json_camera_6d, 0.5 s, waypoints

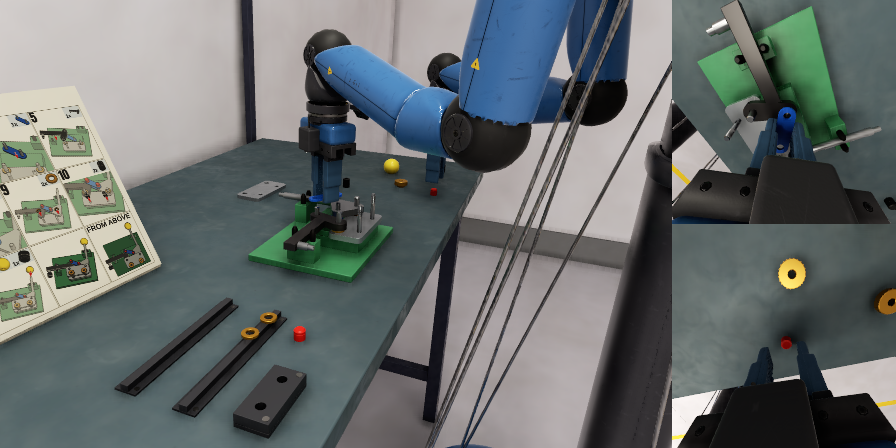R 222 -110 1178, -3 93 37, 43 -33 84, 32. L -17 -53 892, -3 93 37, -57 -32 75, 19. Base. Camera 379, 3 -93 -37
{"right": {"position": [0.222, -0.110, 1.178], "rotation": [-0.904, -0.184, 0.386, 0.426, -0.328, 0.843], "gripper": 0.032}, "left": {"position": [-0.017, -0.053, 0.892], "rotation": [-0.818, 0.193, -0.542, -0.575, -0.321, 0.753], "gripper": 0.019}, "base": [0.000, 0.000, 0.000]}

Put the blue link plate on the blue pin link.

{"right": {"position": [0.222, -0.110, 1.178], "rotation": [-0.904, -0.185, 0.385, 0.426, -0.328, 0.843], "gripper": 0.032}, "left": {"position": [-0.012, -0.054, 0.903], "rotation": [-0.818, 0.192, -0.542, -0.575, -0.320, 0.753], "gripper": 0.015}, "base": [0.000, 0.000, 0.000]}
